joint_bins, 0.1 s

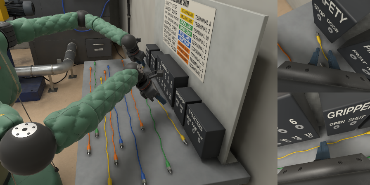R joints 86 43 -90 106 -132 67 -115, 899 -148 65, 66 7 -75, 10 -99 0, 0. L joints 91 50 -97 106 -125 91 -77, 846 330 50, 40 40 -83, 71 -70 0, 28. Torso joints 578. Base. Camera 716 -966 600, 7 86 -51, 100 -9 0

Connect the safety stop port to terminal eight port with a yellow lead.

128 128 128 128 128 128 128 0 128 126 129 126 129 134 137 79 128 128 128 128
